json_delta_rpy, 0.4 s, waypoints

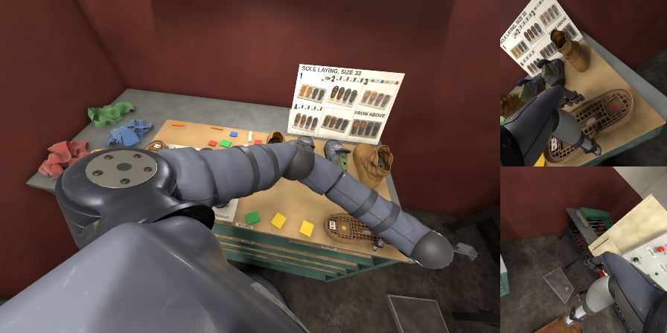R 423 -422 364, 0 0 -100, 91 -42 0, 96, tips 15 -12 123, 21 106 124, 4 106 125, -13 107 122, -28 104 102. L 507 -90 56, 0 0 -100, -84 -55 0, 93, tips 15 8 124, 21 -99 126, 4 -101 126, -12 -102 121, -28 -100 105. Base. Head 45 53. Camera 103 51 642, 42 42 -80, 70 -71 0

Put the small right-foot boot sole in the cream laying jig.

{"right": {"position": {"x": 0.0, "y": 0.4, "z": 0.0}, "thumb": {"thumb_x": 0.0, "thumb_y": 0.1, "thumb_z": 0.0}}, "left": {"position": {"x": 0.3, "y": 0.6, "z": -9.5}, "rotation": {"roll": -0.1, "pitch": -0.1, "yaw": 0.0}, "grip": 0.95, "thumb": {"thumb_x": -0.1, "thumb_y": -2.0, "thumb_z": 0.0}, "index": {"index_x": 0.1, "index_y": -2.2, "index_z": -0.8}, "middle": {"middle_x": 0.0, "middle_y": 1.5, "middle_z": -0.5}, "ring": {"ring_x": 0.0, "ring_y": 2.6, "ring_z": 0.0}, "little": {"little_x": -0.2, "little_y": 1.4, "little_z": 0.6}}}
